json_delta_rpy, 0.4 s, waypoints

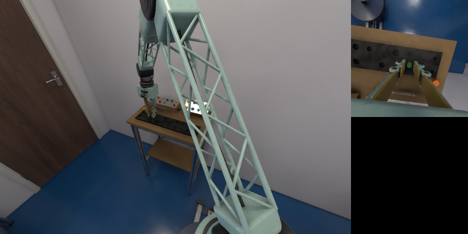R 852 73 923, 0 0 -100, 70 71 0, 30. Base. Head -21 39. Camera 60 179 1523, 72 -28 -63, -36 -93 0

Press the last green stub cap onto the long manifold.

{"arm": {"position": {"x": -0.3, "y": -0.4, "z": -2.4}, "rotation": {"roll": 0.0, "pitch": -0.1, "yaw": 0.0}, "grip": 0.09}, "base": {"forward": 0.0, "left": -0.1, "turn_left": 0.0}, "head": {"pan": 0.1, "tilt": 0.0}}
